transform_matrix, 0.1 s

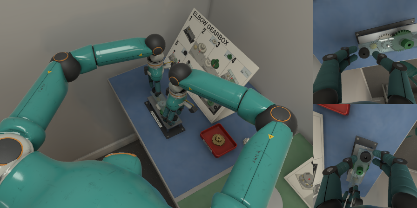R 466 -31 107, 0 2 -100, -95 32 1, 36, tips 0 -27 145, 12 26 147, -12 26 147. L 564 87 107, 0 0 -100, -83 -56 0, 35, tips 0 27 146, 12 -25 147, -12 -25 146. Base. Camera -32 -160 895, 54 22 -81, 37 -93 -1
right matrix: -0.320 -0.947 0.000 0.466 -0.947 0.320 0.020 -0.031 -0.019 0.007 -1.000 0.107; gripper: 0.036; thumb: 0.000 -0.027 0.145; index: 0.012 0.026 0.147; middle: -0.012 0.026 0.147
left matrix: 0.557 -0.830 -0.004 0.564 -0.830 -0.557 0.002 0.087 -0.004 0.002 -1.000 0.107; gripper: 0.035; thumb: 0.000 0.027 0.146; index: 0.012 -0.025 0.147; middle: -0.012 -0.025 0.146
base: 0.000 0.000 0.000

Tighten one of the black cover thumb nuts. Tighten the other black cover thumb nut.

right matrix: 0.153 -0.988 -0.003 0.465 -0.988 -0.153 0.023 -0.030 -0.023 -0.001 -1.000 0.107; gripper: 0.035; thumb: 0.000 -0.027 0.146
left matrix: 0.878 -0.479 0.003 0.565 -0.479 -0.878 0.005 0.086 0.000 -0.006 -1.000 0.106
